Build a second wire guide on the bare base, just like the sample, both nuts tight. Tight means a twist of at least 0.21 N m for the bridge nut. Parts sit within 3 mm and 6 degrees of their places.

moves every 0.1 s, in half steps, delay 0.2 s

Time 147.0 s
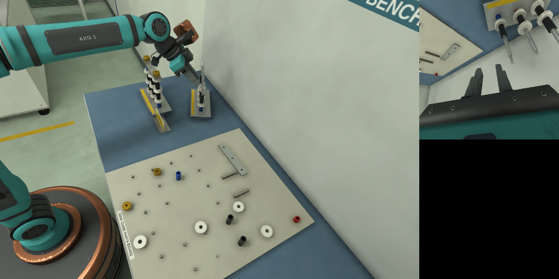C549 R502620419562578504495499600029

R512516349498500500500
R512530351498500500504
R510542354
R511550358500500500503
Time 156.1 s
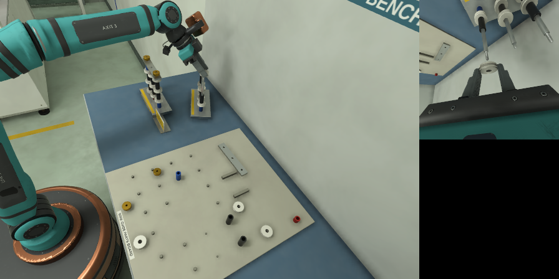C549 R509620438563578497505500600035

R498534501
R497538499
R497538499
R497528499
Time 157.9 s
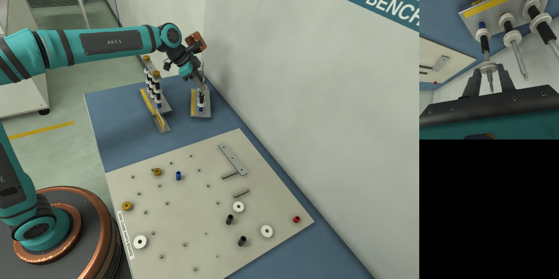C549 R509638438563578497505500600035

R497522499
hold
R497502499500500500510
R499498498500500500508
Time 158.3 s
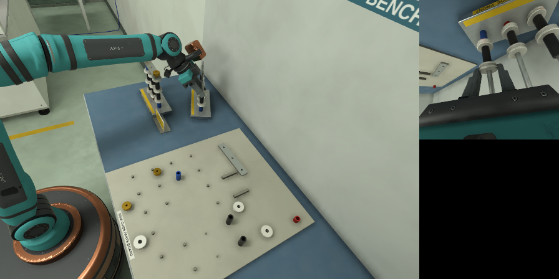C549 R509645438563578497505500600035

hold
hold
hold
hold
R497484499
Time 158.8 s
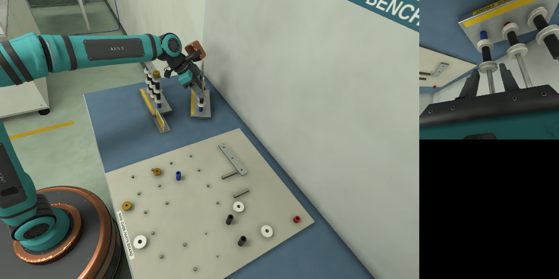C549 R509645438563578497505500600043

R497466499
R497434499
R499402498
R501380496
R502374487
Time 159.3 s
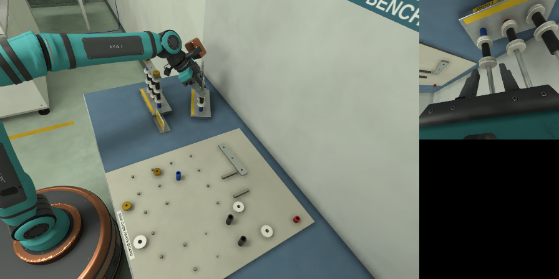C549 R509639438563578497505500600043

R507404459
R512442428500498500497
R519482393
R524510370
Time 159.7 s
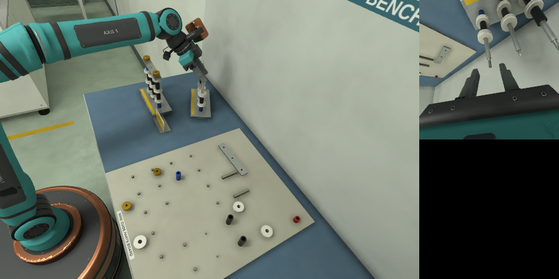C549 R509623436562578497505500600043

R527526359499496498500
R527532353
R528534353499496498500
R527534352500498500496
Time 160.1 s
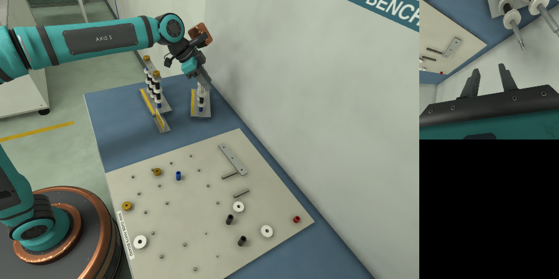C549 R513623418562578498504500600040

R528534352500498500500
R527532353500496500500
R527534353
R526534354
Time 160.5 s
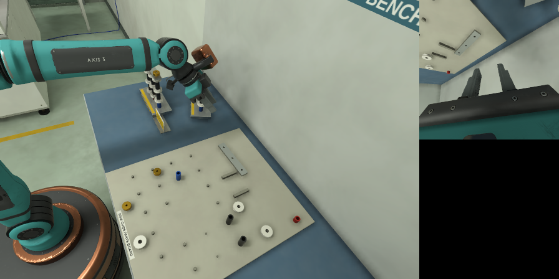C549 R518629392563578499502500600036

R527532352499498498500
R526534353498496501496
R528534352
R527534353498496501500
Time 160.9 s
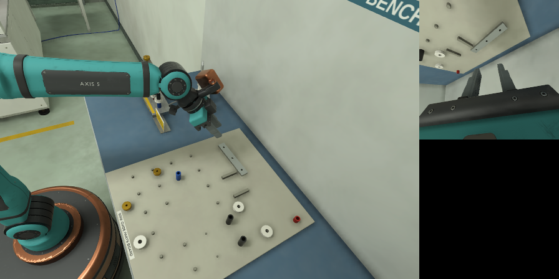C549 R523635369563578501500499600036

R528534353
R527532354499498498497
R526536357499498498500
R525538359499498498500
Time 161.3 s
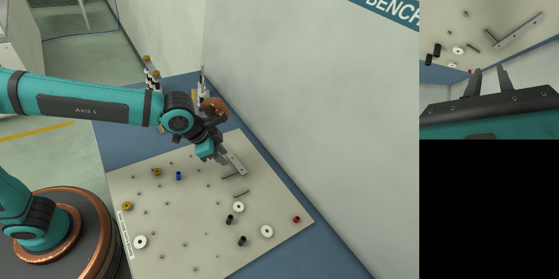C549 R527640348562578502497500600032

R522544368
R520548382498498500500
R515544410
R510534438
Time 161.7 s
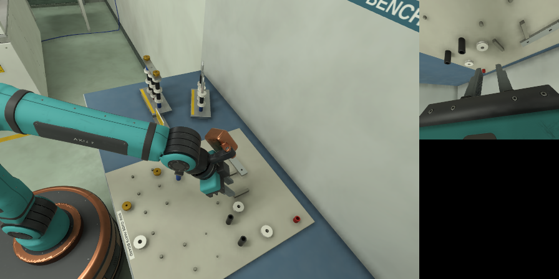C549 R532647326563578503496499600029

R504520466
hold
hold
hold
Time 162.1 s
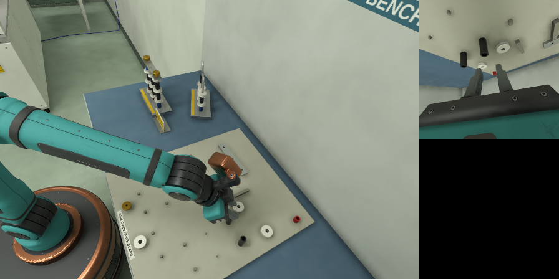C549 R534653314562578503495500600029

hold
hold
hold
R497496503
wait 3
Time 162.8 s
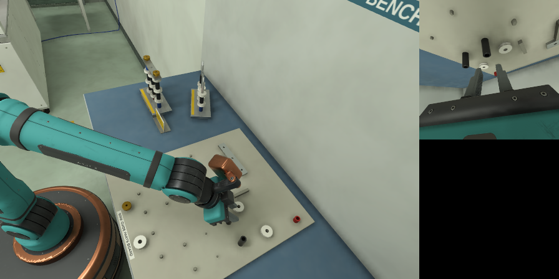C549 R534654313562578503495500600029

hold
R496506501
R496520499
R496540499
R498554499
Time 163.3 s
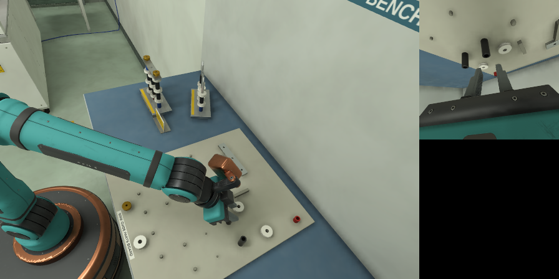C549 R534655314563578503495500600029

R498554500
R498544500
R496528501
R496514501
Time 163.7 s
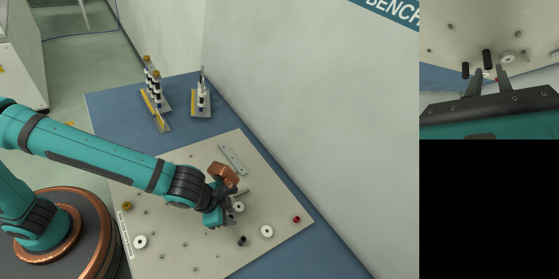C549 R534663313562578503495500600029

R496506501
hold
hold
R498498499500500500471
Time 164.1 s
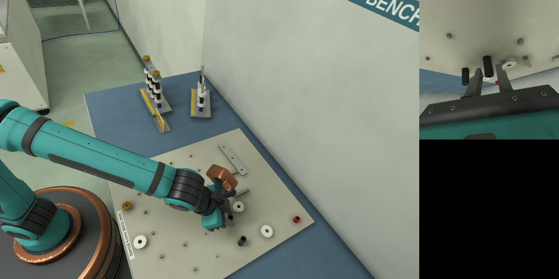C549 R534665313563578503495500600029

hold
hold
hold
hold
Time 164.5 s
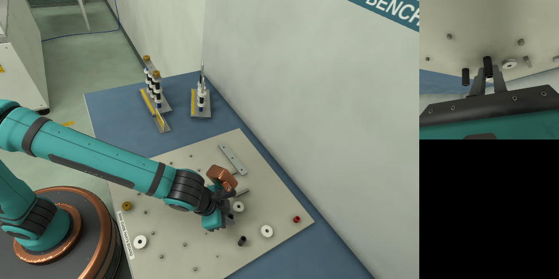C549 R534666313562578503495500600016

hold
R498484500
R497468505
R495444520
R488426544
R482422579
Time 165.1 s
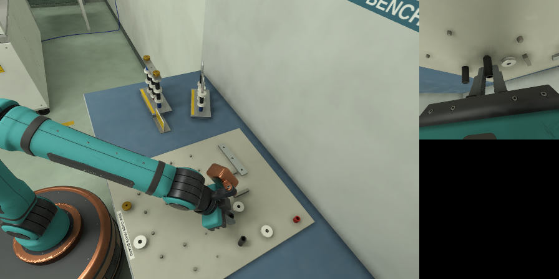C549 R534663314562578503495500600016

R475430607
R475438628
R473442637
R472442639
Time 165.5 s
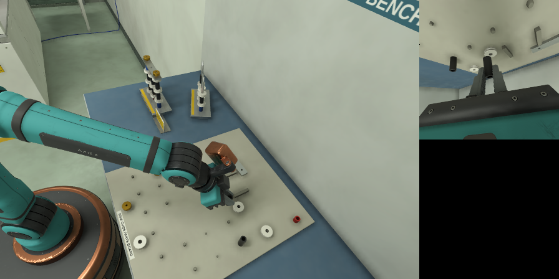C549 R531651329562578502496501600016

R470444640
R470444640
R470442640
R470442640
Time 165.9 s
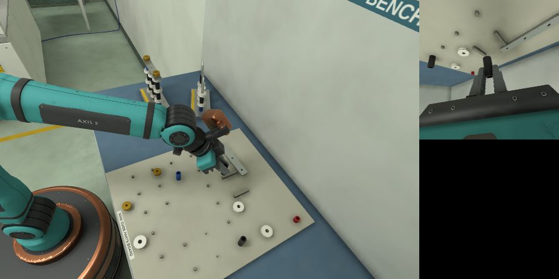C549 R528644348562578502496501600016

R470444640
R470442640
R470444640
R470444640
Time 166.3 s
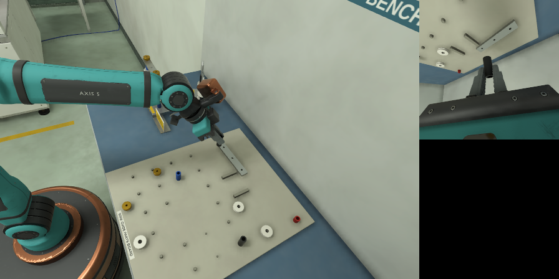C549 R524635370562578502496501600016

R472444639
R472442639
R472444639
R470448640
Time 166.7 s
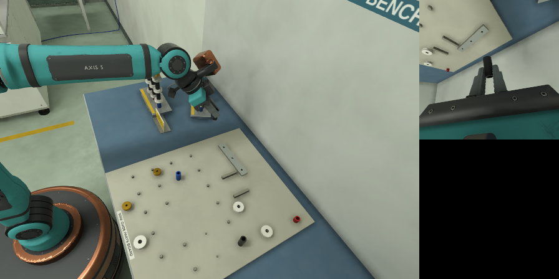C549 R519625395562578502496501600016

R470454642
R471460642
R470470642
R470480640
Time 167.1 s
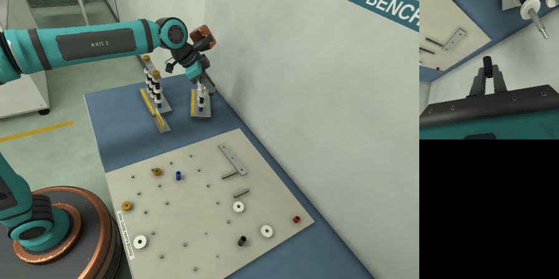C549 R515619415562578502496501600016

R472490638
R472498633
R476506622
R479510596
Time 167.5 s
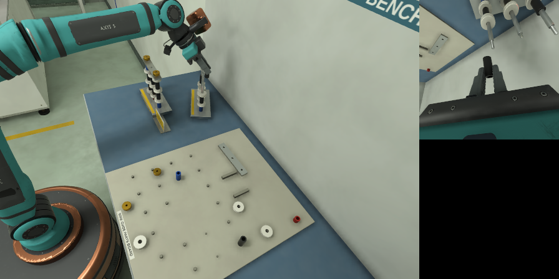C549 R510616440562578502496501600016

R486512566
R491508535
hold
hold
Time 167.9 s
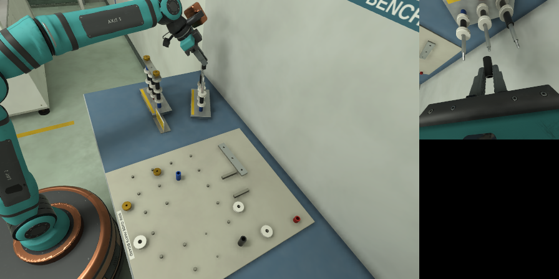C549 R508618452562578502495500600016

R498498500
hold
hold
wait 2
R499498496
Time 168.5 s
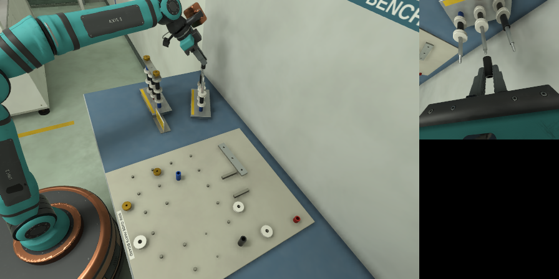C549 R508618454562578503495500600016

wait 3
R500498498
hold
hold
R500506498
R500516498
R500528498
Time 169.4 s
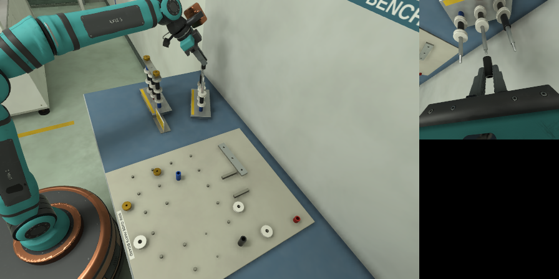C549 R508619454562578503495500600016

R500534498
R500530498
R498524499
R498514499
